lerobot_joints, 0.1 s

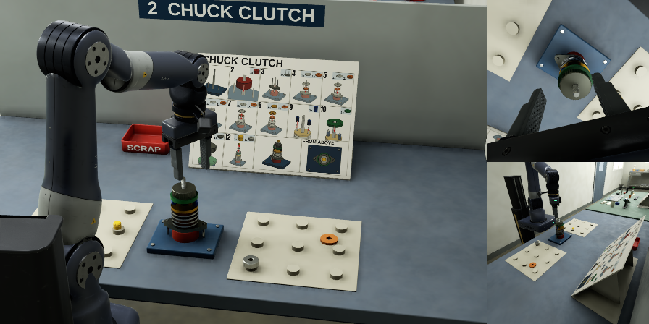R joints 28 17 91 0 72 108, 405 -185 193, 0 0 -100, -70 71 0, 61. Torso joints 491. Base. Camera -1091 -385 1012, 88 5 -47, 6 -100 0
{"j1.pos": 28.1, "j2.pos": 17.4, "j3.pos": 90.7, "j4.pos": -0.1, "j5.pos": 71.7, "j6.pos": 107.5, "grip.pos": 55, "t1.pos": 490.6, "forward.pos": 0.0, "left.pos": 0.0, "turn_left.pos": 0.0}

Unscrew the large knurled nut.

{"j1.pos": 24.7, "j2.pos": 18.6, "j3.pos": 91.2, "j4.pos": -0.2, "j5.pos": 70.0, "j6.pos": 136.1, "grip.pos": 55, "t1.pos": 490.6, "forward.pos": 0.0, "left.pos": -0.1, "turn_left.pos": 0.0}
